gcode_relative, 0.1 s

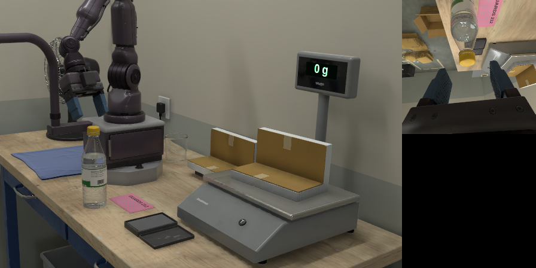R 185 -197 252, 48 8 -87, -18 98 0, 66. Camera 1409 -736 521, -78 57 -24, 59 81 3

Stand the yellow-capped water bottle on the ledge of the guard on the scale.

G91 G1 X3.7 Y0.5 Z-8.0 A0.0 B0.0 C0.0 S58.1
